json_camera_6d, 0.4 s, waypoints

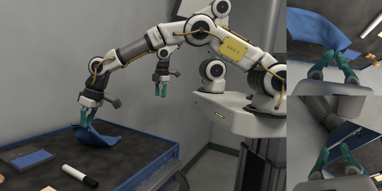R 83 -9 1000, -5 98 19, 55 19 -81, 30. L -191 92 680, -29 94 15, -39 2 -92, 2. Camera 334, 5 -98 -19
{"right": {"position": [0.083, -0.009, 1.000], "rotation": [0.835, -0.061, 0.547, 0.548, 0.190, -0.815], "gripper": 0.030}, "left": {"position": [-0.191, 0.092, 0.680], "rotation": [0.872, 0.327, -0.365, -0.393, 0.024, -0.919], "gripper": 0.002}}

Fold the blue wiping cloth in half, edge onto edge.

{"right": {"position": [0.083, -0.009, 0.999], "rotation": [0.835, -0.061, 0.547, 0.548, 0.191, -0.815], "gripper": 0.030}, "left": {"position": [-0.184, 0.094, 0.696], "rotation": [0.872, 0.325, -0.367, -0.380, -0.026, -0.925], "gripper": 0.000}}
